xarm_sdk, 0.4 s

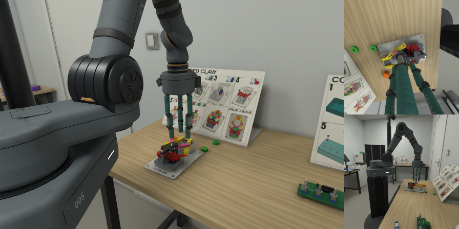R 286 376 107, 1 0 -100, -3 -100 0, 44. Base. Camera 324 -262 399, -9 94 -34, 100 8 -4
arm.set_servo_cartesian([286.4, 376.3, 107.0, 179.8, -0.3, -1.9])
arm.set_gripper_position(294)
base.move(0.0, 0.0, 0.0)

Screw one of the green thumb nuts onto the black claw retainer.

arm.set_servo_cartesian([328.4, 408.0, 108.8, 179.6, -0.2, 35.8])
arm.set_gripper_position(221)
